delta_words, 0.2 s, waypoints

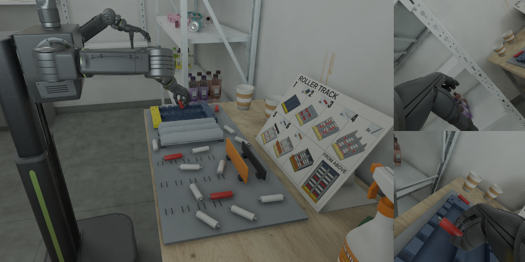R -72 481 1194, -4 99 17, 98 0 21, 13, tips 13 26 104, 20 52 105, 6 52 105, -8 36 47, -18 35 43. L -301 261 1518, 30 95 9, -91 31 -27, 81, tips 13 10 103, 18 -89 104, 3 -90 105, -11 -90 102, -24 -88 86. Base. Camera 541, 0 46 89, 100 0 0

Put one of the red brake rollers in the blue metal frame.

R left 1 down 8 away 2 close 13t501510497i499494498m500495498r500500500l500500500 L right 0 tipaway 0t500500500 B500500500
